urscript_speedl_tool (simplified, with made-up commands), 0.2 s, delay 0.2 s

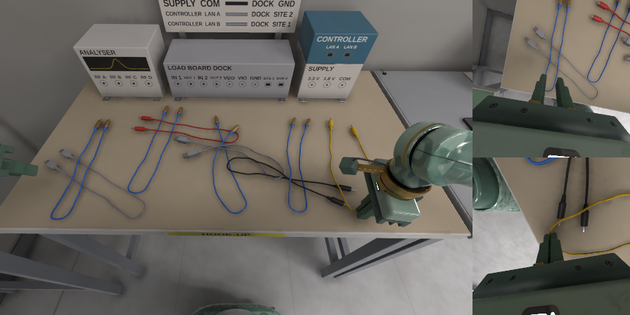R 274 446 183, -1 100 -1, 14 1 99, 2. L -403 341 223, 0 92 40, 100 0 1, 20. Base. Head 0 54. Camera 472, 0 80 59, 100 0 0

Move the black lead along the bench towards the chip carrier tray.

right: speedl(in_tool([0.000, 0.000, -0.003, 0.00, 0.00, 0.00]), a=5)
right: rq_move(209)
left: speedl(in_tool([0.000, 0.000, 0.000, 0.00, 0.00, 0.00]), a=5)
left: rq_move(209)
set_base([0.000, 0.000, 0.00])
set_head([0.00, 0.00])
